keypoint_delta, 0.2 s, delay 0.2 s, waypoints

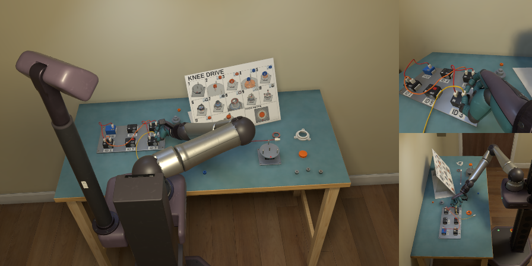R -297 1383 1308, -69 72 -2, -6 -3 100, 2, tips 17 34 106, 18 57 108, 7 45 62, -10 43 56, -22 42 51. Base. Camera 1429, -5 72 69, 100 7 0

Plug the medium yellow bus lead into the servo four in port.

R499504500501500504501500495t501506496i501493496m500500500r500499500l501500500 B500500500
